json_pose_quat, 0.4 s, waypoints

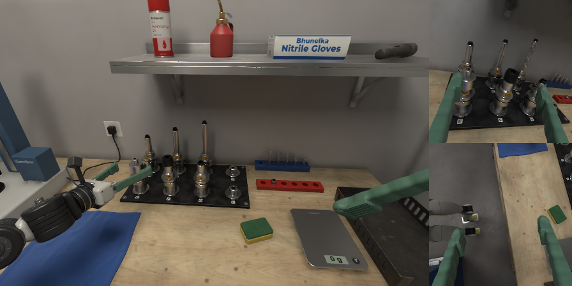R 329 -144 1295, 12 47 -87, 99 -1 14, 124. L 727 315 1108, 95 -28 -14, -26 -96 13, 124. Camera 204 7 1490, 88 6 -46, 7 -100 0
{"right": {"position": [0.329, -0.144, 1.295], "rotation": [0.124, -0.676, -0.692, -0.219], "gripper": 0.124}, "left": {"position": [0.727, 0.315, 1.108], "rotation": [0.134, 0.753, -0.059, 0.641], "gripper": 0.124}}

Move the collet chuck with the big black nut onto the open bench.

{"right": {"position": [0.329, -0.145, 1.294], "rotation": [0.124, -0.676, -0.692, -0.218]}, "left": {"position": [0.745, 0.251, 1.057], "rotation": [0.084, 0.760, -0.099, 0.637]}}
